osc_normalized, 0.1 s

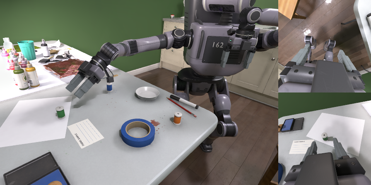R 542 -705 89, 61 -55 -57, -67 -74 0, 55. L 340 -32 154, 0 0 -100, 0 -100 0, 94. Camera 1089 -453 391, -88 -1 -48, -3 100 4

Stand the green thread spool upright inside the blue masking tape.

[0.043, -0.042, -0.033, 0.005, 0.002, 0.003, -0.11, 0.000, 0.000, 0.000, 0.000, 0.000, 0.000, -1.00]
